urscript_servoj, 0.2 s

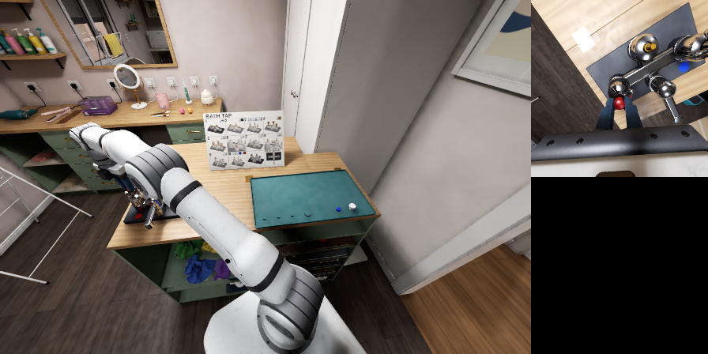R joints -27 53 48 0 80 74, 695 316 148, -1 -1 -100, -74 -67 1, 17. Torso joints 480. Base. Head -31 43. Camera -5 108 657, 63 -38 -68, -51 -86 0
servoj([-0.4639, 0.9218, 0.8329, -0.0064, 1.4000, 1.2961])
rq_move(216)
set_torso([0.480])
set_base([0.000, 0.000, 0.0000])
set_head([-0.5390, 0.7447])

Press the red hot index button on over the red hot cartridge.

servoj([-0.4631, 0.9215, 0.8428, -0.0064, 1.3895, 1.2953])
rq_move(234)
set_head([-0.5372, 0.7446])
